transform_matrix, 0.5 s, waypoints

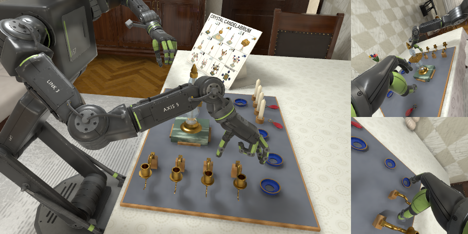R 651 -250 108, 0 -11 -99, 100 0 0, 96, tips 15 -12 123, 23 104 125, 6 106 125, -10 40 66, -22 39 59. L 365 143 210, 20 -45 -87, -63 62 -47, 42, tips 15 -18 124, 24 -76 126, 7 -75 125, -10 -40 66, -22 -39 59. Base. Camera 549 -860 616, -11 83 -54, 99 14 1
right matrix: 0.000 1.000 -0.002 0.651 0.994 0.000 -0.106 -0.250 -0.106 -0.002 -0.994 0.108; gripper: 0.096; thumb: 0.015 -0.012 0.123; index: 0.023 0.104 0.125; middle: 0.006 0.106 0.125; ring: -0.010 0.040 0.066; little: -0.022 0.039 0.059
left matrix: -0.752 -0.627 0.203 0.365 -0.641 0.624 -0.446 0.143 0.153 -0.466 -0.871 0.210; gripper: 0.042; thumb: 0.015 -0.018 0.124; index: 0.024 -0.076 0.126; middle: 0.007 -0.075 0.125; ring: -0.010 -0.040 0.066; little: -0.022 -0.039 0.059
base: 0.000 0.000 0.000

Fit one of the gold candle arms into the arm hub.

right matrix: -0.001 1.000 -0.002 0.651 0.994 0.000 -0.106 -0.249 -0.106 -0.002 -0.994 0.100; gripper: 0.074; thumb: 0.015 0.004 0.124; index: 0.024 0.092 0.125; middle: 0.006 0.093 0.125; little: -0.021 0.039 0.059
left matrix: -0.752 -0.627 0.204 0.365 -0.641 0.624 -0.446 0.143 0.152 -0.466 -0.871 0.210; thumb: 0.015 -0.019 0.124; index: 0.024 -0.075 0.126; ring: -0.010 -0.040 0.065; little: -0.021 -0.040 0.059
